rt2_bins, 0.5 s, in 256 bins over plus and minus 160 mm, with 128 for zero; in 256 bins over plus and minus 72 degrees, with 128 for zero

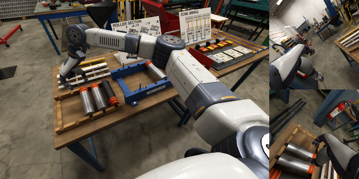R 590 20 163, -1 -14 -99, 9 99 -14, 54, tips 15 12 124, 24 81 125, 6 81 125, -10 40 66, -21 39 59. L 441 396 374, 42 0 -91, -91 0 -42, 96, tips 15 12 123, 21 -106 124, 4 -106 125, -13 -107 122, -28 -104 102. Base. Camera 122 -36 537, 61 -31 -72, -45 -89 0

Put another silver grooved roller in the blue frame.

0 127 129 70 128 128 134 112 128 128 128 128 128 128 128 128 128 128 128 128 128 128 128 128 128 128 128 128 128 0 128 128 128 128 128 128 128 128 128 128 128 128 128 128 128 128 128 128
